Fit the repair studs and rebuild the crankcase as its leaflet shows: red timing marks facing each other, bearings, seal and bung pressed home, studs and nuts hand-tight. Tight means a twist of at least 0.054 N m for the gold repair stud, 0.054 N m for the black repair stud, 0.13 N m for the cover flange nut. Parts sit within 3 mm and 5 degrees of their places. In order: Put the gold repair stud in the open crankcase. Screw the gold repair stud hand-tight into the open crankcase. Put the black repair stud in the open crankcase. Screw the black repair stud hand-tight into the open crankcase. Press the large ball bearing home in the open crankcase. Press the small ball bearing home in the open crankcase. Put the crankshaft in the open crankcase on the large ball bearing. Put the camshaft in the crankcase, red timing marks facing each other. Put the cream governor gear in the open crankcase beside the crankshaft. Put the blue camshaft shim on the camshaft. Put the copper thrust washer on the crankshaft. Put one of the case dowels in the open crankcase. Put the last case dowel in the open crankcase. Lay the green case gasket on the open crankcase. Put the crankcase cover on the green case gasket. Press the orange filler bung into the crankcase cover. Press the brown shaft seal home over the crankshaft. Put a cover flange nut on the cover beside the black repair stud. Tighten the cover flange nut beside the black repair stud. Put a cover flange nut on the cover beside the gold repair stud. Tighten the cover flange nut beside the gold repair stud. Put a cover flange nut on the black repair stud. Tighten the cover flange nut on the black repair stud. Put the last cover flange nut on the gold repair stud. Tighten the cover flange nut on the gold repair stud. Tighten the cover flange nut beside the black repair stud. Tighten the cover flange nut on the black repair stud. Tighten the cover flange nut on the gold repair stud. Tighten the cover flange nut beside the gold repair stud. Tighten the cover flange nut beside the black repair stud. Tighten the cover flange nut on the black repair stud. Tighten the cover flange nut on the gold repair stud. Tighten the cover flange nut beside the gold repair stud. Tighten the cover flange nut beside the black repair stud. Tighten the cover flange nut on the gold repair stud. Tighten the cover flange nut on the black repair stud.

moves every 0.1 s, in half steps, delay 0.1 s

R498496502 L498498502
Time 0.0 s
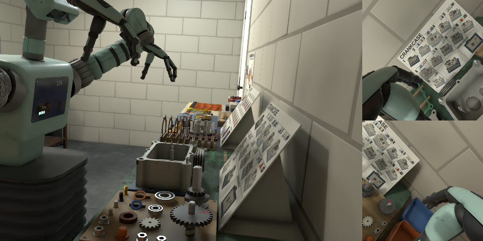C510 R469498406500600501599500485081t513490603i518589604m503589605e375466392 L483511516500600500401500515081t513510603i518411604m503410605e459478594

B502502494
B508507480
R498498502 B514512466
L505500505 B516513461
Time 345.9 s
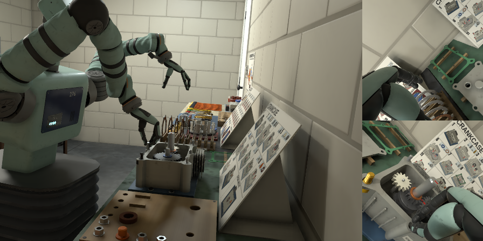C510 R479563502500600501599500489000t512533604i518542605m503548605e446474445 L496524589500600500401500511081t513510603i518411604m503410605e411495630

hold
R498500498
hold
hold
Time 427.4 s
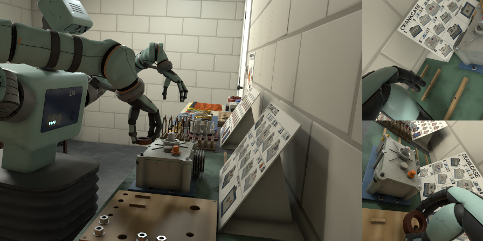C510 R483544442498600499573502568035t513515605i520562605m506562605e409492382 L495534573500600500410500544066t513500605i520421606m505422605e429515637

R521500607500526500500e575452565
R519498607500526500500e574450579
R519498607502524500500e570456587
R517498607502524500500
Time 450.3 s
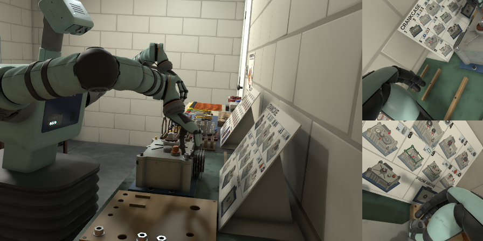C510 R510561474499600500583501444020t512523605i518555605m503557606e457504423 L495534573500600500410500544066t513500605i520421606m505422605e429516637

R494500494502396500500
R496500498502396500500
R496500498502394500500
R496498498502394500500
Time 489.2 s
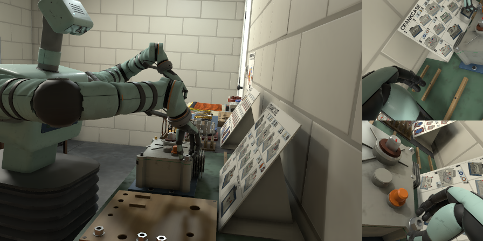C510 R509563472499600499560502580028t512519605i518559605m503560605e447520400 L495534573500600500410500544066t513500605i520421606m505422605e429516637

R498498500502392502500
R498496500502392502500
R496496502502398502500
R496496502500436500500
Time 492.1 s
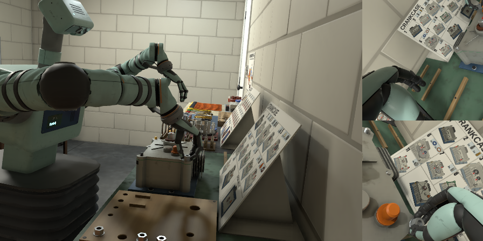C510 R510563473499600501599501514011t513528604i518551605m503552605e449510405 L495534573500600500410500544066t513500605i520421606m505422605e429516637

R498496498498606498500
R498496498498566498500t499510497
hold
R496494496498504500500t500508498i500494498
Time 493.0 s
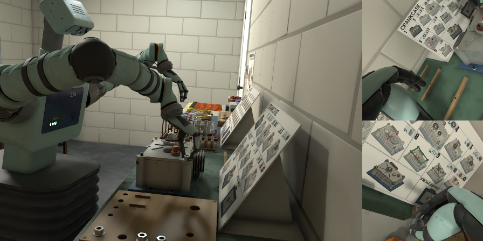C510 R510563473500600500583500444011t513528604i518551605m503552605e455499422 L495534573500600500410500544066t513500605i520421606m505422605e429516637

Rt500498500i500501500
Rt500498500i500502500m500502500
Rt500497500i500502500m500503500
Rt500494500i500506500m500506500
R498498498i500507500
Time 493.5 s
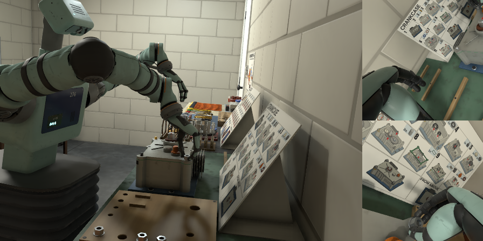C510 R510563473500600500583500445016t513525604i518553605m503554605e455499422 L495534573500600500410500544066t513500605i520421606m505422605e429516637

Rt499496500
Rt499498500i500502500
R498494498
R496484494502498500500t500499500
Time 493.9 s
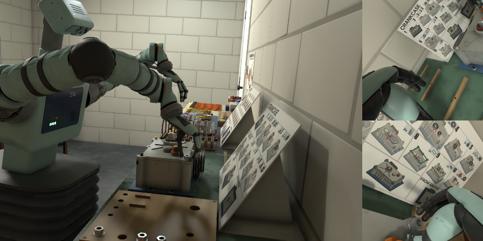C510 R510563473500600500583500445027t513520604i518560605m503559605e455499422 L495534573500600500410500544066t513500605i520421606m505422605e429516637

R489474487502494500500
R471478462500484500500
R453486431500472500500
R444490412500466500500
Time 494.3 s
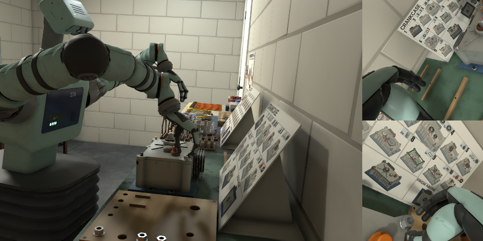C510 R507559469500600500587500450027t513519604i518559605m503559605e452498416 L495534573500600500410500544066t513500605i520421606m505422605e429516637

R437496404500462502500
R437498404500460502500
R437500406500460500500
R435500406500462502500
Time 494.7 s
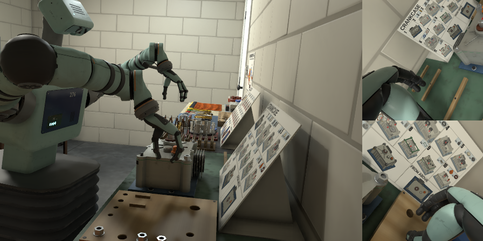C510 R494558449500600501597500476027t513519604i518559605m503559605e433502391 L495534573500600500410500544066t513500605i520421606m505422605e429516637

R433500404500462502500
R437498404500460500500
R439498404500460500500
R439498404500460502500
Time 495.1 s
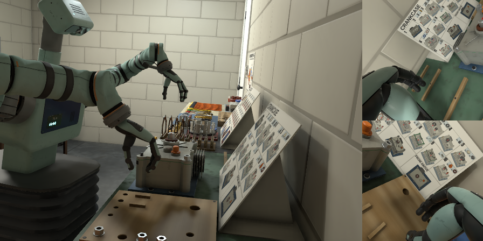C510 R480559429500600500600500506027t513519604i518559605m503559605e403505376 L495534573500600500410500544066t513500605i520421606m505422605e429516637

R441500406500460502500
R450518419500468500500
R462540438500476500500
R478552465500486502500
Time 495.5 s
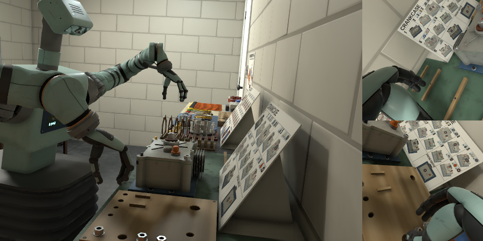C510 R468561409500600500594500534027t513519604i518559605m503559605e378503376 L495534573500600500410500544066t513500605i520421606m505422605e429516637

R491554487
R498542494
R498524498
R496510500
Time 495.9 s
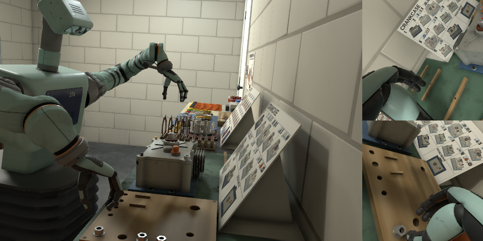C510 R465572404499600501592501540027t513519604i518559605m503559605e377505376 L495534572500600500410500544066t513500605i520421606m505422605e429516637

hold
hold
hold
hold
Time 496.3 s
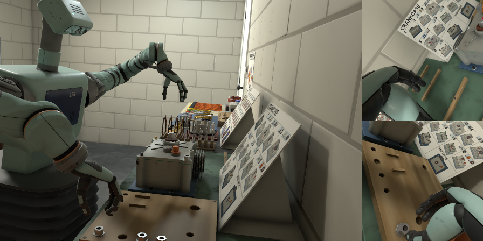C510 R465574404499600500592501540027t513519604i518559605m503559605e378505376 L495534573500600500410500544066t513500605i520421606m505422605e429516637

hold
R500496502
hold
R500498500
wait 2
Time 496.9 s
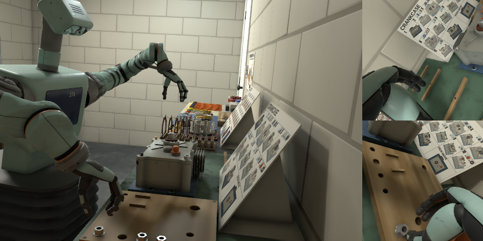C510 R465574404499600500592501540027t513519604i518559605m503559605e378505376 L495534573500600500410500544066t513500605i520421606m505422605e429516637

hold
R498508502
R496520502
R496530502500498498500
R496536500
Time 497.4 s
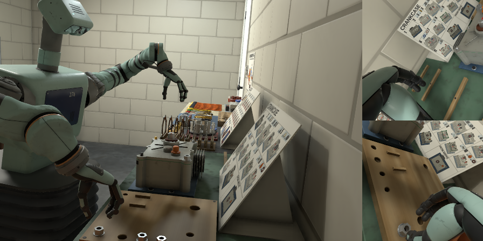C510 R465576404499600500592501540027t513519604i518559605m503559605e379506375 L495534573500600500410500544066t513500605i520421606m505422605e429516637

R496532500
R498520500
R498506500
hold
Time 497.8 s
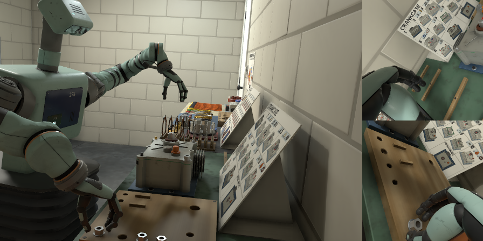C510 R465583404500600500591500541027t513519604i518559605m503559605e381508375 L495534573500600500410500544066t513500605i520421606m505422605e429516637

hold
R498498500t500502500i500498500m500497500
Rt500504500i500495500m500495500
Rt500504500m500495500
Rt500504500i500495500m500495500
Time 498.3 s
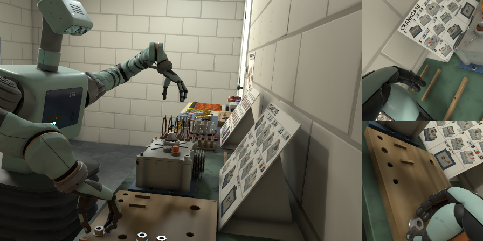C510 R465584404500600500591500541024t513521604i518557605m503557605e381508375 L495534573500600500410500544066t513500605i520421606m505422605e429516637

Rt500504500i500495500m500495500
Ri500495500m500495500
Rt500503500i500495500m500494500
Rt500499500i499495500m500499500
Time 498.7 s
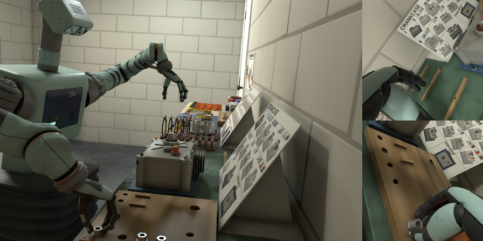C510 R465584404500600500591500541014t513525604i518552605m503552606e381508375 L495534573500600500410500544066t513500605i520421606m505422605e429516637

Rt500503499i499498499m501499499
Rt500507498i499498498m501499498
Rt500506499i500500499
Rm500497499
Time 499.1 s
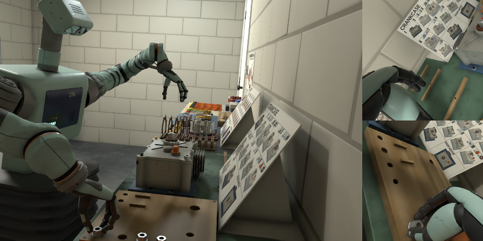C510 R465584404500600500591500540012t513525604i517548605m504551605e381508375 L495534573500600500410500544066t513500605i520421606m505422605e429516637

Ri500499500
R498494500
R498490500
R498482502
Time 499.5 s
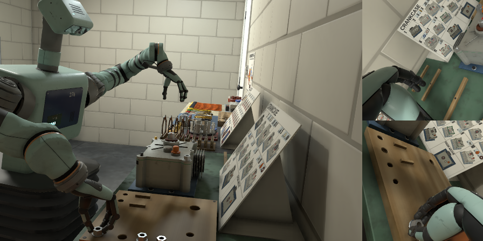C510 R465583404500600500591500540011t513526604i518549605m503551605e381508375 L495534573500600500410500544066t513500605i520421606m505422605e429516637

R498478502
R498476500
R498476500
hold
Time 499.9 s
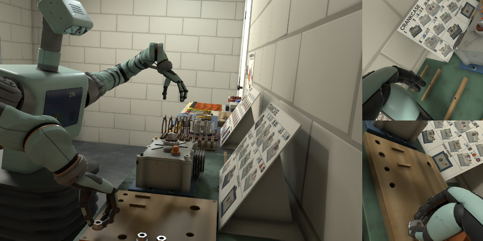C510 R465579404500600500591500540011t513526604i517549605m503551605e380507375 L495534573500600500410500544066t513500605i520421606m505422605e429516637

R498494502
hold
hold
R498484500
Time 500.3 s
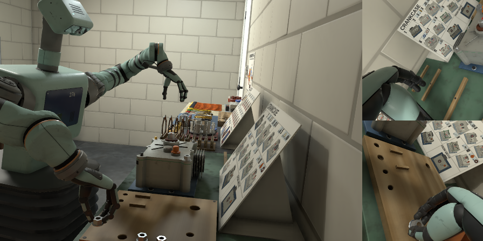C510 R465578405500600500591500540011t513526604i517549605m503551605e379506375 L495534573500600500410500544066t513500605i520421606m505422605e429516637

R498466500
R498440500
R500418502
R505406518502494500500
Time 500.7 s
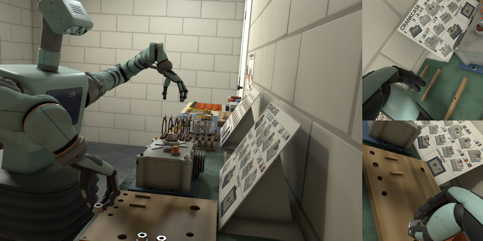C510 R465568405500600500591500540011t513526604i517549605m503551605e377504376 L495534573500600500410500544066t513500605i520421606m505422605e429516637

R513406537502488500500t499505499
R526432564500480500500i500498500
R538462586500474502500t499506499m500496499e580502493
R543482595500470500500
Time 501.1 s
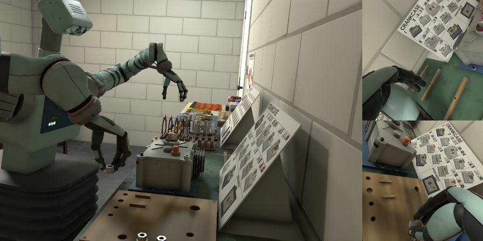C510 R471551418499600500585500553011t513527604i518549605m503551606e385503376 L495534573500600500410500544066t513500605i520421606m505422605e429516637

R543494601500468500500t499505499
R539500604502468500500t499505498
R535500606502470498500
R535498602502470498500
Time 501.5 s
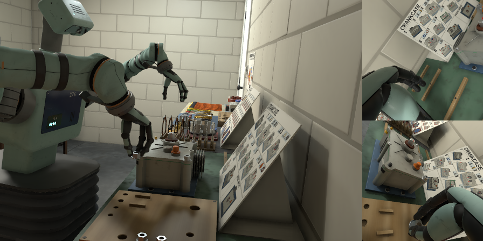C510 R479551438499600500571501570010t513527604i518548605m503551606e402504377 L495534573500600500410500544066t513500605i520421606m505422605e429516637

R537496600502468498500e603508539
R537494600502468498500e600502549
R537494598502470498500e594506556
R537498598502470500500
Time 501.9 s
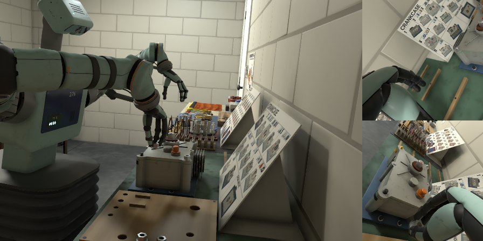C510 R488550460499600500552500585010t513527604i518548605m503551606e425505385 L495534573500600500410500544066t513500605i520421606m505422605e429516637

R539498600500468498500
R541500601502470498500
R541500601502470498500
R541500599502470498500
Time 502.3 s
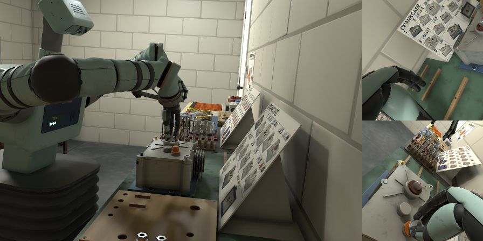C510 R498551483498600500531501595010t513527604i518548605m503551606e445508401 L495534573500600500410500544066t513500605i520421606m505422605e429516637

R539500598502470498500
R539500598502470498500
R541500599502470498500
R541498595502470496500
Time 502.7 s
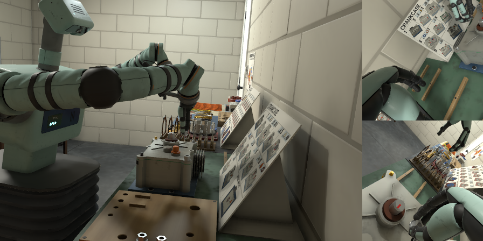C510 R507551505498600500507501600010t513527604i518548605m503551606e459513424 L495534573500600500410500544066t513500605i520421606m505422605e429516637

R538500588502472496500
R527512566502480498500
R515524541500488498500
R507526516
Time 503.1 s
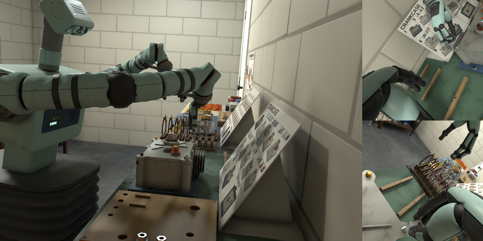C510 R515553523498600500488500599010t513527604i518548605m503551606e463517453 L495534573500600500410500544066t513500605i520421606m505422605e429516637

R502520498
R500510494502500498500
hold
hold
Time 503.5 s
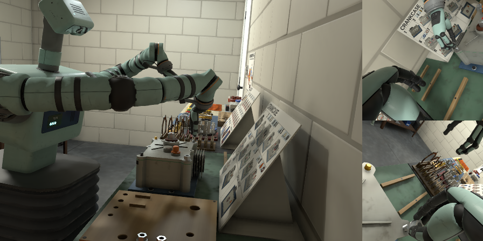C510 R516557524499600500486500599010t513527604i518548605m503551606e463519458 L495534573500600500410500544066t513500605i520421606m505422605e429516637

hold
hold
hold
R496496494
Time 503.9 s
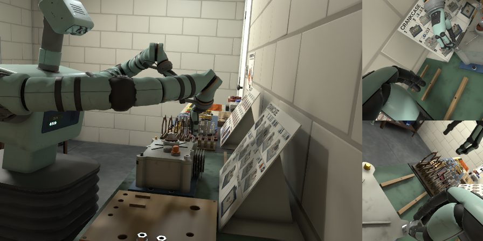C510 R516557524499600500486500599010t513527604i518548605m503551606e463519459 L495534573500600500410500544066t513500605i520421606m505422605e429516637

R493496492
hold
hold
hold
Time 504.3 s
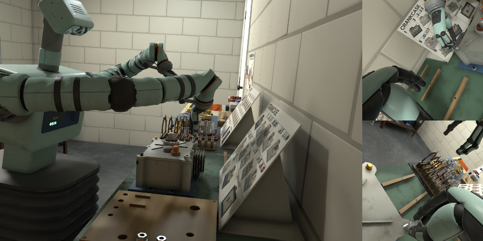C510 R516557523499600500487500599010t513527604i518548605m503551606e463519457 L495534573500600500410500544066t513500605i520421606m505422605e429516637

R494498500
R492502499
R492506499
R492508499
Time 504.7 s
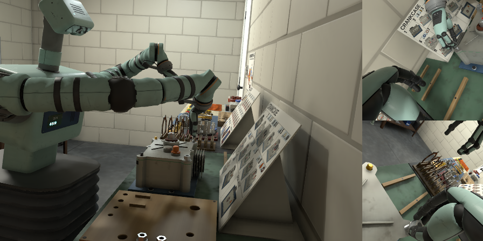C510 R515558523499600500487500599010t513527604i518548605m503551606e463520456 L495534573500600500410500544066t513500605i520421606m505422605e429516637

R494508498
R496506498m500495498
R494504498
R494504498
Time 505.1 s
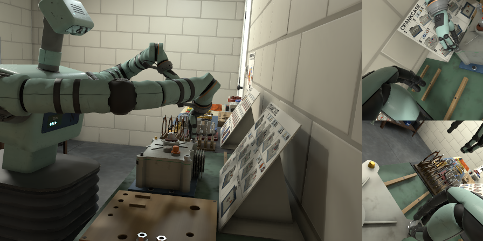C510 R515560523499600500487500599010t513527604i518548605m503551606e464521456 L495534573500600500410500544066t513500605i520421606m505422605e429516637

R496504496
hold
hold
Ri500498499
Rt499506498m501494497e501512508
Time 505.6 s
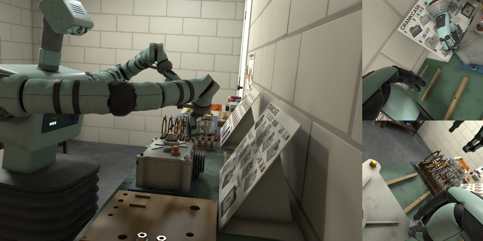C510 R514561524499600500486500599010t513527604i518548605m503550606e464522455 L495534573500600500410500544066t513500605i520421606m505422605e429516637

R498498498e499524510
Re497528512
R498498498498512498500
R498496498498552498500
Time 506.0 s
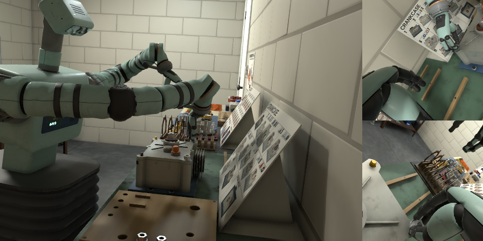C510 R514561524499600500487500599010t513527604i518548605m503550605e464526456 L495534573500600500410500544066t513500605i520421606m505422605e429516637

R498496498498590498500e503496426
R500496498500604498500
R500494500502608500500e498460470
R500494500504608500500
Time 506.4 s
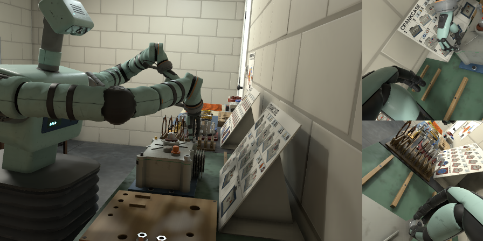C510 R515561524500600498543502590010t513527604i518548605m503551605e464524444 L495534573500600500410500544066t513500605i520421606m505422605e429516637

R500494500502608498500
R500496498500608498500
R502496498500608498500
R502496498500608498500
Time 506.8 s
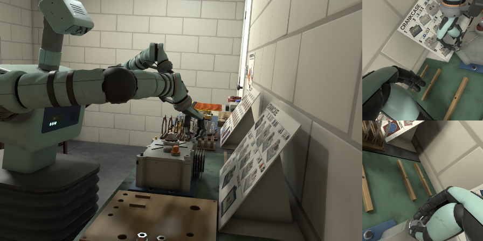C510 R515561525499600500595501530010t513527604i518548605m503551605e463512449 L495534573500600500410500544066t513500605i520421606m505422605e429516637

R502496496500598498500
R500494496500558498500
R498494496500518498500
R496496496
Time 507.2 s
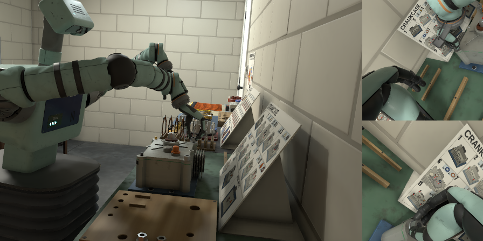C510 R516561525500600500594500465010t513526604i518548605m503550605e460506466 L495534573500600500410500544066t513500605i520421606m505422605e429516637

hold
R496496498500500500500
hold
hold
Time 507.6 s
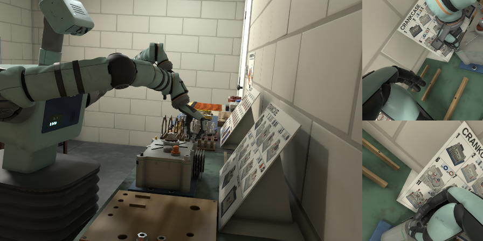C510 R516561525500600500593500463010t513526604i518548605m503550605e460506466 L495534573500600500410500544066t513500605i520421606m505422605e429516637

hold
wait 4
R496496498500498500500m500495499
Rt500503499i500499500m500498499
R496496498500496498500t500499500i500501500m500500499
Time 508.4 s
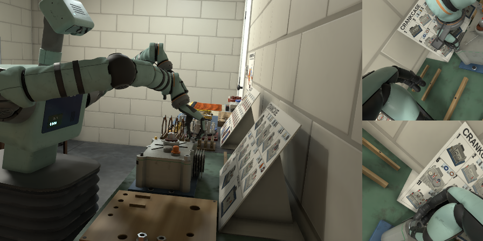C510 R516561525500600500593500464010t513526604i518548605m503550606e460506466 L495534573500600500410500544066t513500605i520421606m505422605e429516637

R496496498500488498500i500501500m500501499
R496498496500456500500t500498500i500502500m500502500
R494500494500420502500t500497500i500503500m500502500
R494500494500402502500t500495500i500504500m500504500
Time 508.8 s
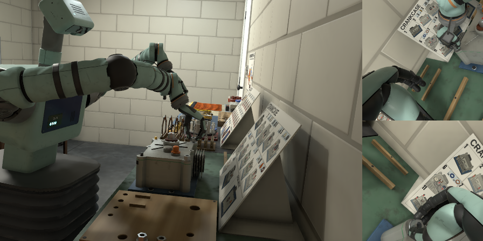C510 R516561525500600500599500488014t513525604i518550605m503552605e461507461 L495534573500600500410501544066t513500605i520421606m505422605e429516637

R496500494500396500500t500494500i500510500m500507500
R496500496500396500500i500510500
R496498496500396502500t500498500
R498496496502394502500i500502500
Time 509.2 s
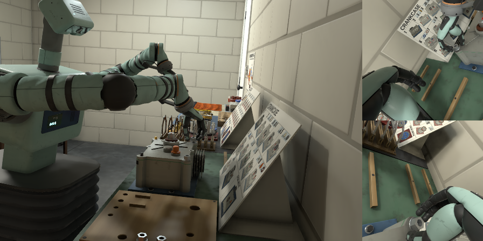C510 R515562524500600498579501562028t513519604i518560605m503559605e464517444 L495534573500600500410500544066t513500605i520421606m505422605e429516637

R500496498502394502500
R500498496502394502500m501500500
R498500496502402500500
R496500498502440500500
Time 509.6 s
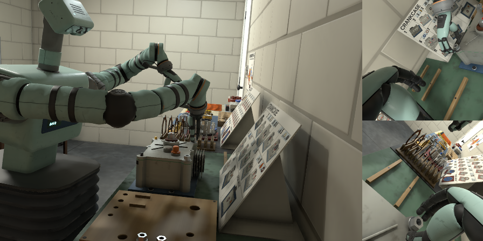C510 R515562523499600499510501599029t513519604i518560605m503559605e464528448 L495534573500600500410500544066t513500605i520421606m505422605e429516637

R494498500500480500500
R496496498
hold
hold
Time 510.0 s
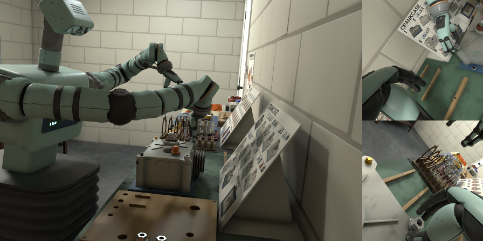C510 R515562523499600499492500600029t513519604i518560605m504559605e464528455 L495534573500600500410500544066t513500605i520421606m505422605e429516637

hold
hold
R496496500
R496496500
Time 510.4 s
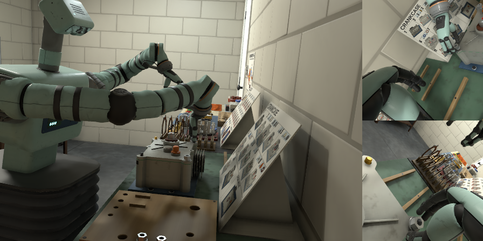C510 R515562523499600499492501600029t513519604i518560605m504559605e464528456 L495534573500600500410500544066t513500605i520421606m505422605e429516637

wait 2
Rt500504501i500496501m500495500
hold
Ri500495500m500495500
Rt500505500i500493500m500495500
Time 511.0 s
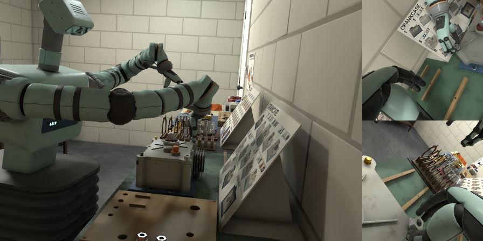C510 R515562524499600499493501600024t513521605i518558606m504556605e463528456 L495534573500600500410500544066t513500605i520421606m505422605e429516637

Rt500505500i500493500m500495500
Rt500506500i500494500m500495500
Rt500501500i500498500m500494500
Rt500504498i500495498m500499499
